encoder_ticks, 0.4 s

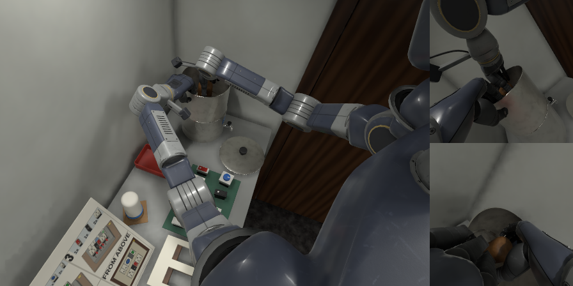R joints 15 53 -48 62 2 -89 69, 647 -214 948, 0 -1 -100, 70 -71 0, 73, tips 15 3 124, 21 91 126, 4 91 125, -13 91 122, -27 91 108. L joints -21 51 12 43 50 -63 -72, 626 -128 970, 15 -44 -89, -28 84 -46, 0, tips 15 -39 124, 21 -54 125, 4 -55 124, -13 -65 120, -27 -77 108. Torso joints 652. Base. Camera 100 284 1638, 40 -43 -81, -64 -76 9
2220,2654,1500,2758,2072,1035,2835,73,15,3,124,21,91,126,4,91,125,-13,91,122,-27,91,108,1806,2623,2188,2542,2616,1327,1225,0,15,-39,124,21,-54,125,4,-55,124,-13,-65,120,-27,-77,108,652,0,0,2048

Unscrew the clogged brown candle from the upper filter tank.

2218,2656,1503,2754,2073,1035,2838,71,15,6,124,21,90,126,4,89,125,-13,89,122,-28,90,109,1806,2620,2191,2543,2619,1330,1226,0,20,-62,114,20,-46,122,5,-43,118,-13,-61,119,-28,-74,108,652,0,0,2048
